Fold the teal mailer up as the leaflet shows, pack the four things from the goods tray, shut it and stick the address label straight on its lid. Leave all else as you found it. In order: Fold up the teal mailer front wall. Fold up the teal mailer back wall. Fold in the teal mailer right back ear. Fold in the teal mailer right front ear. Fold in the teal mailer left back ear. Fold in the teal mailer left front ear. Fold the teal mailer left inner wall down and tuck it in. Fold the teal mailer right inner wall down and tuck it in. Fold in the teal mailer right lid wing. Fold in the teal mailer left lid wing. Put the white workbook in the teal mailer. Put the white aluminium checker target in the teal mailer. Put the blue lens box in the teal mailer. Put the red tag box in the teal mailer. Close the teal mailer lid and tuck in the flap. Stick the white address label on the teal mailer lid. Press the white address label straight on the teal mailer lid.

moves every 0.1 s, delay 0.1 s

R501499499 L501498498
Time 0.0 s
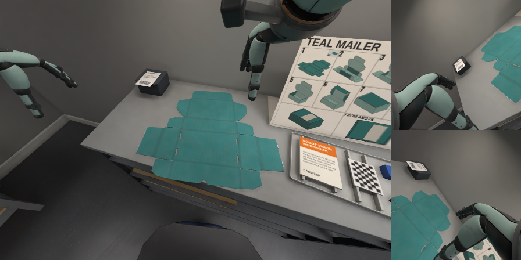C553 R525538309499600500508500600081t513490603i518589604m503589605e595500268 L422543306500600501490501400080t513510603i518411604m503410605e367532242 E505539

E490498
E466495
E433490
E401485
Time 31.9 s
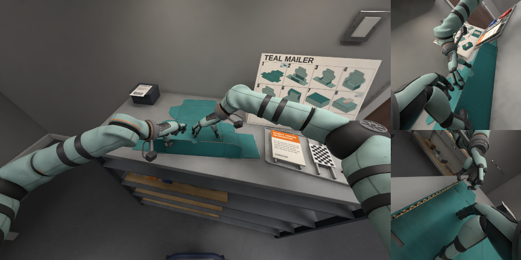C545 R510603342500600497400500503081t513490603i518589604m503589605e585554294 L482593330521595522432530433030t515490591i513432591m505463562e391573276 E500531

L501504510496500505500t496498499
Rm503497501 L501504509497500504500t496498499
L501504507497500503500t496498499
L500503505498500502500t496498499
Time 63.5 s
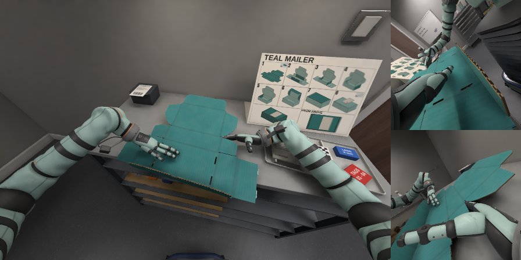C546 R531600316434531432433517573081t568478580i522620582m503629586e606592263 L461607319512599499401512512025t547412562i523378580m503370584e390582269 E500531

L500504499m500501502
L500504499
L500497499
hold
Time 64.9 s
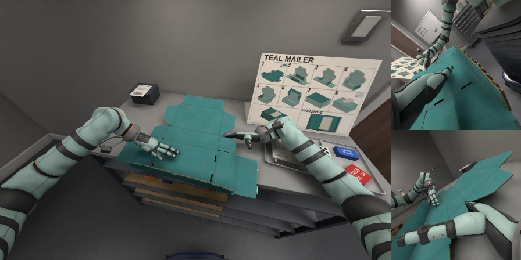C546 R532600320437531429430517569081t568478580i521620583m503629586e604591267 L461607320512599499401512512025t546412562i523378580m504371585e390583269 E500531

R501498507501497500500 L501500501m500504505
R501498505501498500500 Lm500505505
R500498503500499500500 L501500500
R500498501 Lm500504505
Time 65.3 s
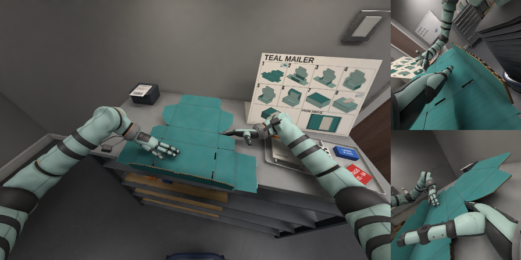C546 R532600323440531427427517567081t568478580i521620583m503629586e601589271 L461608320512599499402512512025t546412562i523378580m504371586e391583270 E500531

Lm500505505
R501498499501500500500 Lm500504505
hold
Lm500504504
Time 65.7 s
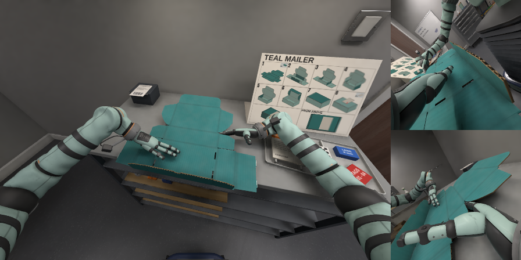C546 R532600323440531426427517566081t568478580i521620583m503629586e601589271 L461608321512599499402512512025t546412562i523378580m504371586e391583270 E500531

L500502499m500504504
L500505499
L500507499
L501507499
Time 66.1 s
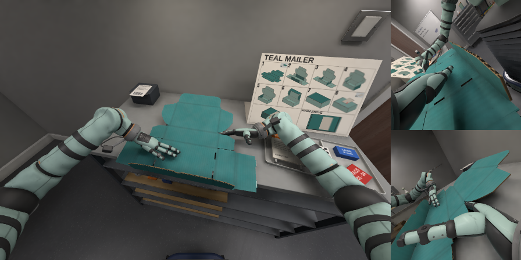C546 R532600323440531426427517566081t568478580i520620583m503629586e601589271 L461609321513599499402513512025t546412562i523378580m504370584e391583270 E500531

L501507499
L500508499
L500508499
L501506499i499501501
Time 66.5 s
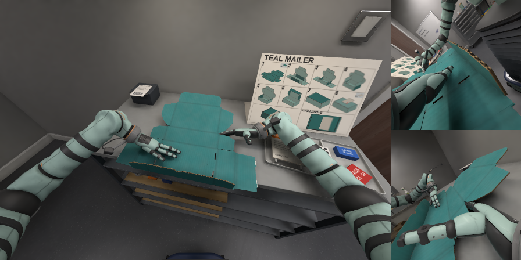C546 R532600323440531426427518567081t568478580i519620583m503629586e601589271 L461611321514599499402514512027t546412562i523378580m504367581e391585269 E500531

L501506498
L501506498i499501501m500509511
L501506499
Li500502502m501511513
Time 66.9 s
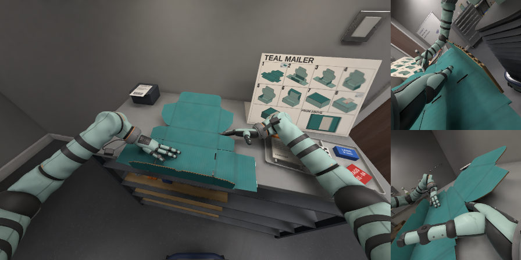C546 R532600323440531426427518567081t568478580i519619583m503629586e601589272 L461612321515599499402515512028t546412562i522377578m503366579e391586268 E500531

L502506499i500503503
Li500504505m501512514
L501506498i499504504m501513515
Lm501514516
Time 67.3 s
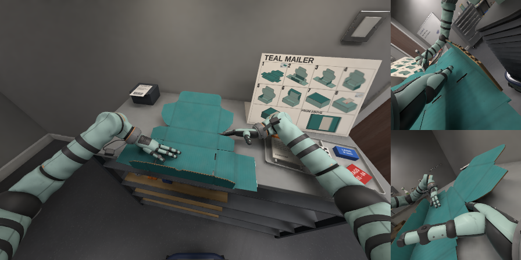C546 R532600323440531426427518566081t568478580i518619583m503629586e601589272 L461612321516599499402516512028t546412562i523377579m503367580e392586268 E500531

Li499504505m501515516
Li500504504m501516517
Li500504505m501517517
L501507499i500504505
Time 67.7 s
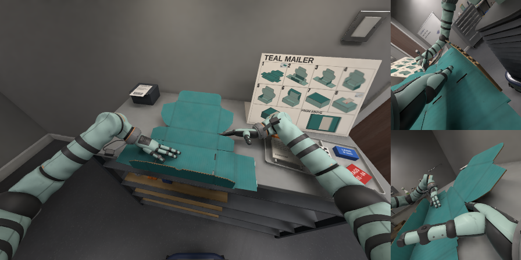C546 R532600323440531426427518566081t568478580i518619583m503629586e601589272 L461612321516599499402516512027t546412562i522378579m503368581e391586268 E500531

R499497499502500500500 Lm502517517
R498497497504500499500 Li500505505m502518517
R497495495506499499500 L500507498i500505505m502519517
R497492493507498499500 L500508498m502519517
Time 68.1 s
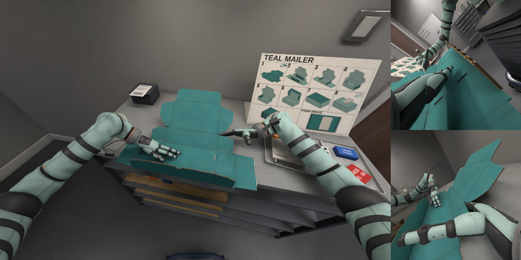C546 R532600322441534427428517567081t568478580i517620582m503629586e601589271 L461612321516599499402516512025t546412562i523379581m503369583e391587268 E500531

R497491491507497498500 Li499505506m502520517
R496491491507497497500 Lm502520517
R496492491506497497500 Lm502520517
R495492490506496498500 Li500504505m502520517
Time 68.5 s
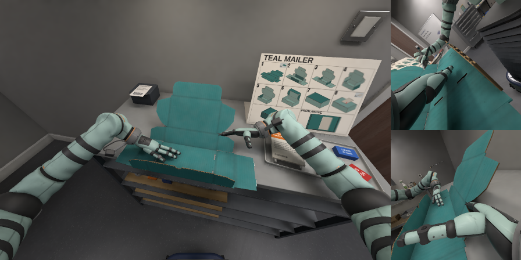C545 R531597320444543429427514567081t568478580i517621581m503629586e603588270 L461612321517599499402517512025t546412562i522380582m503370584e391587268 E500531

R495493490506496498500 Lm502520517
R495494490506496498500 Li500503504m502521517
R495495490505495497500 Li499504504m502521518
R495496490505496497500
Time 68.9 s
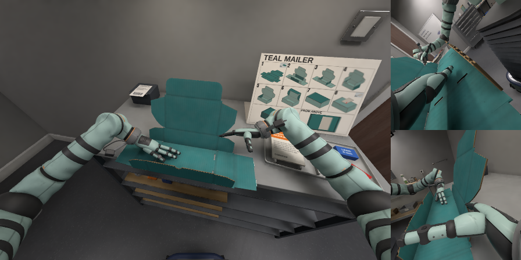C545 R530595316448550431425512565081t568478580i517621581m503629586e605587269 L461612321517598499402517512024t546412562i523380582m503370585e391587268 E500531

R496497491504496498500
R497497493503497499500 Li500503503
R497498495502497499500 Li500503502m503521517
Li500503502
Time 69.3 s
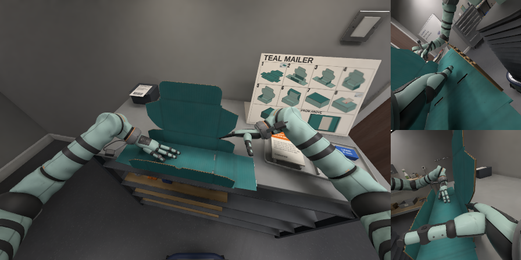C545 R530595313451555432424511564081t568478580i518621581m503629586e606586269 L461612321518598499402518512024t546412562i522381583m503371585e391587268 E500531

Li500503502
R498499499501499500500 Li500503501
Lm503521517
Li499502500
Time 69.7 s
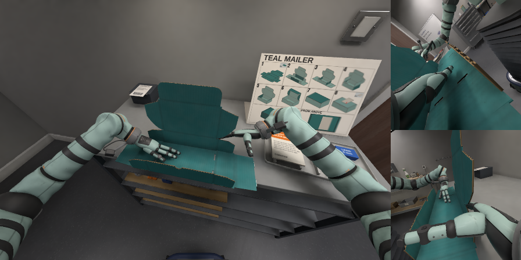C545 R529594313452556432423511563081t568478580i518621581m503629586e606586269 L461612321518598499402518512024t546412562i523380582m504371585e391587268 E500531

Li499502501
Li499500499m502522519
Lm502523519
L499508496501498507500i500499499
L499507492501492507500i500503504
L500507489500489507500m502524520
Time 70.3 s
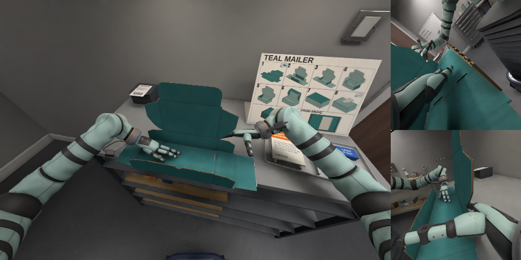C546 R529594313452556432423511563081t568478580i518621581m503629586e606586268 L461613321517599500402517510025t546412562i522380579m504369584e391587267 E500531

L500507488500488507500m502525520
L501508488500488506500i500500501
L502508489500488506500i501500501m502525520
L501508491500491507500m502525520
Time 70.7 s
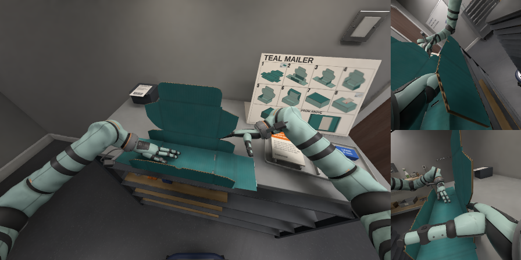C545 R529594313452556432423511563081t568478580i518621581m503629586e606586269 L462612317517599504402517492024t546412562i521380581m504370584e387589261 E500531

Li501502502
Li501502503m502526520
L499508498498500506500
hold
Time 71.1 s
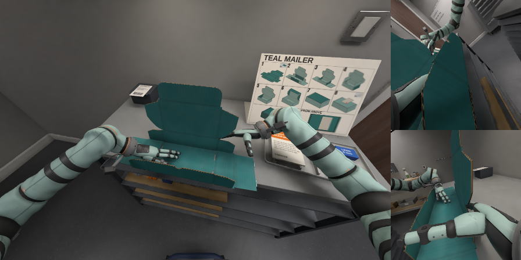C545 R529594313452556432423511563081t568478580i519621581m503629586e606586269 L462612315516599506403517483025t546412562i522380581m504370585e385589258 E500531

hold
R499499497501498499500
R498499494503498498500 L499507499i502503503m502526520
R498499492504497496500 Lm502527520
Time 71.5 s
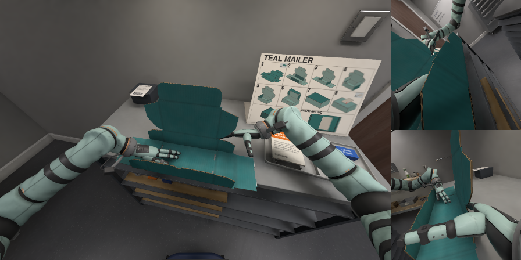C545 R529594313453557432423511563081t568478580i519621581m503629586e606585269 L462612315516598506403517483025t546412562i522380582m504370585e385589258 E500531

R498499491504496495500
R497500491505496495500 Li501502502m501526520
R497501491505497495500 L499507498i501501501
R497502491504496495500
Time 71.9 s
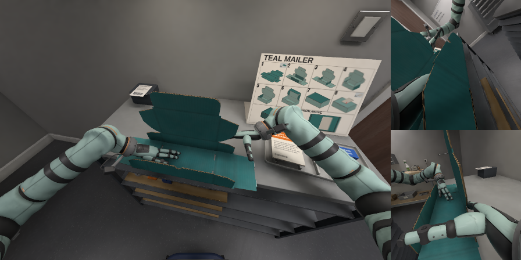C545 R529595310459564435422512561081t568478580i519622580m503629586e607584269 L462612315516599506403517483024t546412562i523381582m504371586e385589258 E500531

R498503491504496495500
R498504491505496495500
R498504491504495495500i503499501 Li501500500
R498504493503496496500 Lm501525519
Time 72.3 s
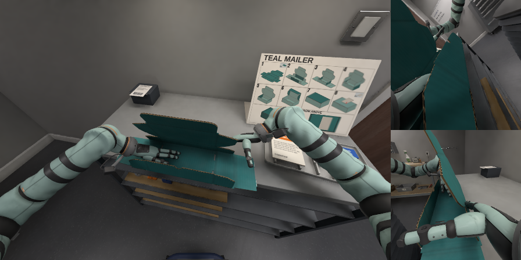C545 R529596307466571439420513559081t568478580i520622580m503629586e609583268 L462612315516599506403517483024t546412562i523381582m504372586e385589259 E500531

R498503495502497497500 L498507499
Rm501499502 Li501500500
Ri502500500
Rm501498502
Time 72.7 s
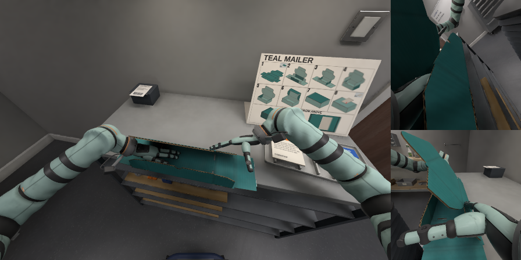C545 R529597305470575440419514557081t568478580i520621581m503630584e609582268 L462612315516599506403516483024t546412562i523380582m504371586e385589259 E500531

hold
hold
R498503497i502500500 Lm501525518
R498504496 Li500499500
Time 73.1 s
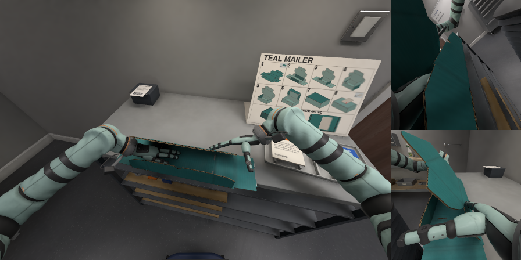C545 R529597305470575440419514557081t568478580i520621581m503630585e609582268 L462612315516599506403516483024t546412562i523380582m504371586e385589259 E500531

R498505495
R497505495i501500500 Lm501524518
R497504495499498498500m500497504 Li499500500
Ri501500500
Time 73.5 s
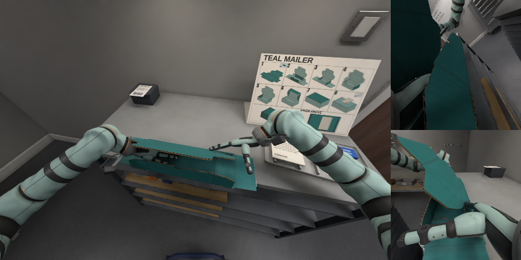C545 R528598305470575441419513558081t568478580i521622580m504631583e609583267 L462612315516599506403516483024t546412562i523379581m504372586e385589259 E500531

hold
hold
hold
R498504497
R498505496m501495505
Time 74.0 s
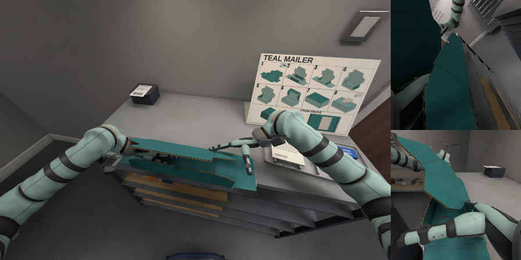C545 R528598304470575441419513558081t568478580i521623579m503632582e609583267 L462612315516599506403516483024t546412562i522379581m503372586e385589259 E500531

R498506495
R497506495i500499501m500495506
R497505496498498498500i500499501m500494507
Rm500494508 Lm502523518
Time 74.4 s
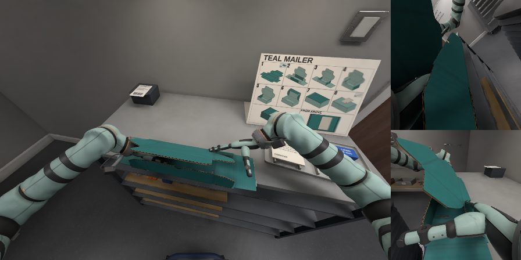C545 R528599304470576442419512558081t568478580i521623578m504633580e609584266 L462612315516599506403516483024t546412562i522379581m503372586e385589259 E500531

L498507499
L498507499498501506500
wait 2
R498500499 Lm502523519
R499496502497498498500i500500499
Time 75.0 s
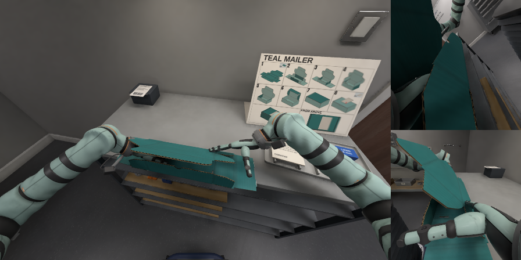C545 R528599304469576442420512558081t568478580i521623579m504632581e610584266 L462612315515599506403516483024t546412562i522379581m503371586e385589259 E500531

R500493506495499500500m501494507
R500492510494500503500 Lm502522518
R501493512492502506500i501501498m501497504 Lm502524519
R502495513490504508500i502500500m500501499e492507503
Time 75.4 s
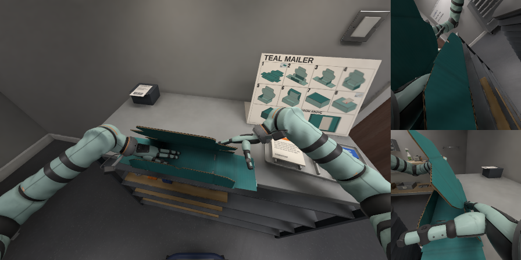C545 R529596307466570438420513559081t568478580i521621580m503628587e609583268 L462612315515599506403516483025t546412562i522379581m504371585e385589259 E500531

R502498515490505509500i502500500 Lm502523518
R502500515491505508500
R505500511493504505500
R509500506495503502500
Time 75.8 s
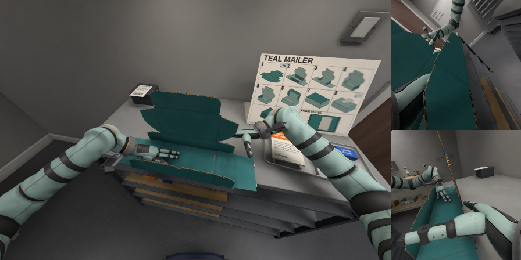C545 R529595313453556432423511562081t568478580i522620582m504629586e606586269 L462612315515599506403516483025t546412562i522379581m504371586e385589259 E500531

R512500499497501500500
R515499495498500499500
R515499493499500499500
R515499493500500498500
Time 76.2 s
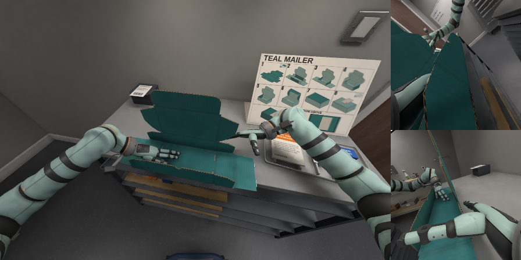C545 R535595313452553430424514563081t568478580i522620582m503629585e608585267 L462612315515599506403516483025t546412562i522379581m504371586e385589259 E500531

R515500493499500498500
R515500493499500498500
R514501494499500498500
R512503496499500498500
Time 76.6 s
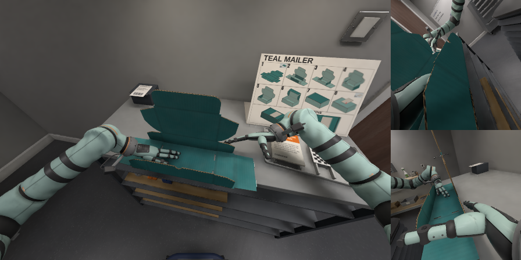C545 R542595310453554430425516563081t568478580i522620582m503629585e613583263 L462612315515599506403516483025t546412562i522379581m504371586e385589259 E500531

R510503497500499498500 Lm502523517
R507502497
R503501498499500499500
hold
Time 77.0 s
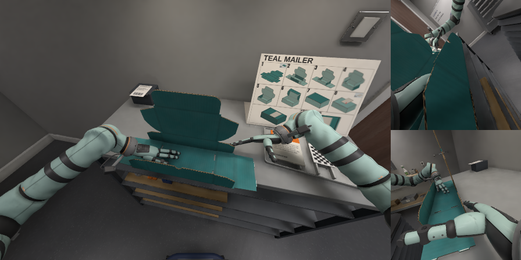C545 R546597309454554429425518563081t568478580i522620582m503629585e615581261 L462612315515599506403516483024t546412562i522379581m504371585e385589259 E500531

R500499500500500500500 Lm502524518
Lm502523518
R499499499
R499500496 Lm502524518
R499500493
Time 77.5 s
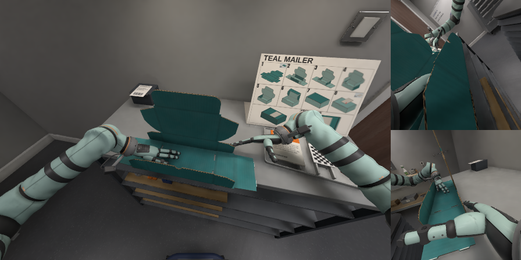C545 R546597308454554429425519563081t568478580i522620582m503629585e616581261 L462612315515599506403516483024t546412562i522379581m504371585e385589259 E500531

R500499490
R499499487 Lm502524519
R496499486
R494499487
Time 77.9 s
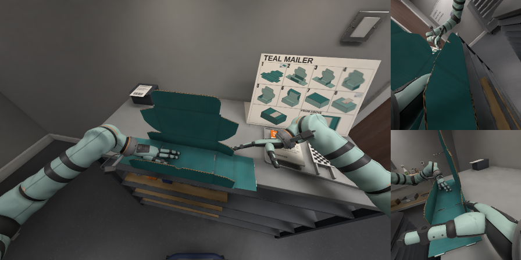C545 R546597303454554430425519563081t568478580i522621581m503629585e618581257 L462612315515599506403516483024t546412562i522379581m504371585e385589259 E500531

R493499488 Lm502524519
R492500489
R490500489i502499501
R488500490 Lm500523518
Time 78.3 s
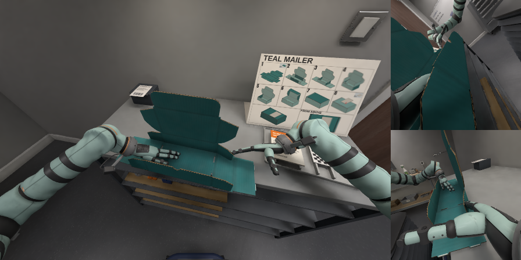C545 R543597299453554430426518564081t568478580i520622579m503629585e619582254 L462612315516599506403516483024t546412562i522379581m506372587e385589259 E500531

R486500491 Lm499522517
R485500492e494508505 Lm498521516
R484500494m501499501 L500508500
R483500496 Lm497520516
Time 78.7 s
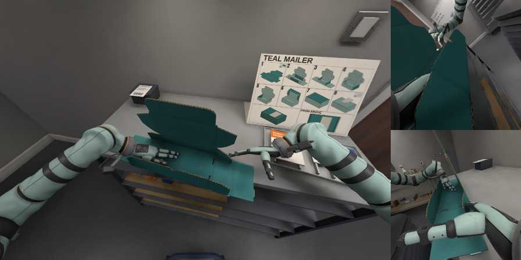C545 R539597296452554431426518565081t568478580i518622580m502630585e619584254 L462611315517598506403518484023t546412562i522379581m508373588e384589259 E500531

R483500497i505500500 L500508500m496519515
R482500498i506500500 L500508500
R482500499 L501508500m495517514
R482500500m503498502 L501508500m494516513
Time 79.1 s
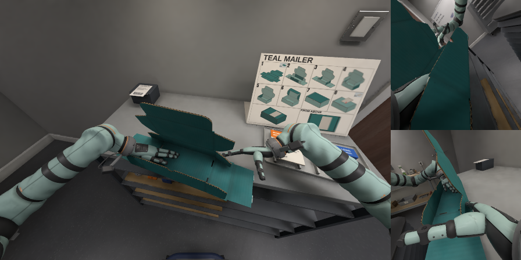C545 R533596296452555432427518566081t568478580i518622580m501630584e616585256 L462611315517598506403518484023t546412562i522379581m509375589e384589259 E500531

R483500501 Lm493516513
R485500502 L500508500m492515512
R488501502i505499501m503498503 Lm492514512
R492501501i503499502 L500507500m491514512
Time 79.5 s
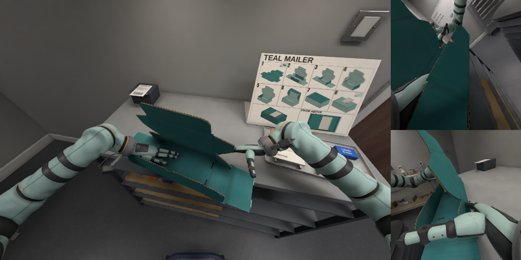C545 R528596298452554431427518565081t568478580i520623579m502630584e614586260 L462611315517598506403517484023t546412562i522379581m509374588e385588259 E500531

R495500499i502499502 Lm491514512
Lm490514512
R497500498i501498502 Lm490514512
Lm489514511
Rm503498502 Lm489513511
Lm488513510
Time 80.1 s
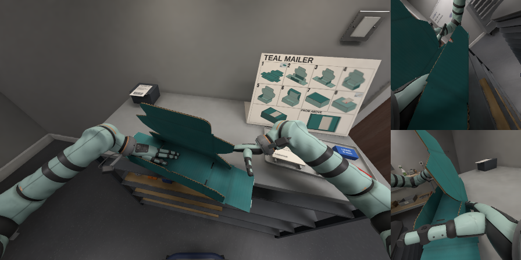C545 R527596298452554431426518565081t568478580i519623579m502630584e612587261 L462611315516599506403517485024t546412562i522379581m507373588e384588259 E500531

Rm503498502 Lm488512510
Lm488512510
R498501499 Lm488512510
R500500503 Lm488512510
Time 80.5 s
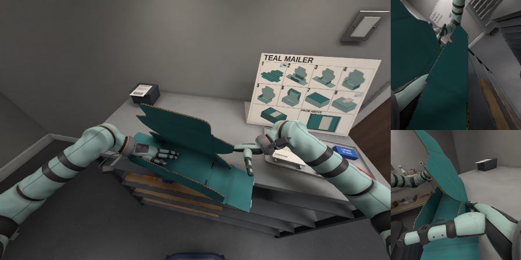C545 R527596298452554431426518565081t568478580i519622579m503630584e612587261 L462611315515599506402516485024t546412562i522379581m505372587e385588259 E500531

R502500508 Lm488512510
R507499510
R512499510i503500500m499500500 L500506502m491512510
R516497504 Lm492512510
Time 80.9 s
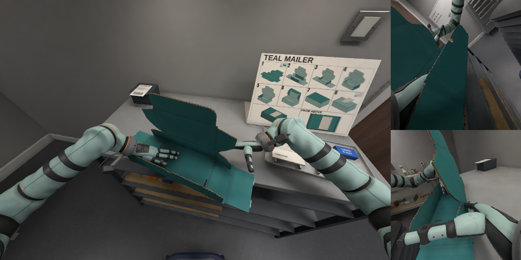C545 R528596301453554430425519564081t568478580i519621581m505628586e612586263 L462611315515599506402515485024t546412562i522379581m500372586e385588260 E500531

R518496496 L499506500
R519497492 Li500499499m496512511
R519498491 Lm497513512
R519497491 L500506501i501500499m499513512
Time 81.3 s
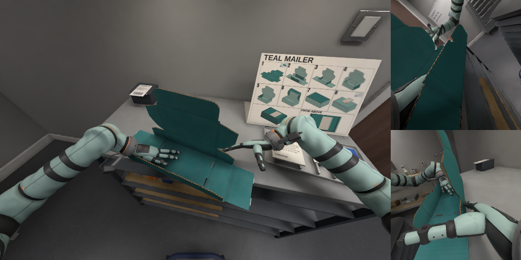C545 R536595301454554430425518563081t568478580i522620583m504628586e616583259 L462612315514599506402515485025t546412562i522378580m497370584e385588260 E500531

R518497490e509496487 Lm499513513
R517496489501499499500 L499506500i500501502m500514513
R517495489502498497500 L499507500
R516494488504497496500 Li500501500m501514514
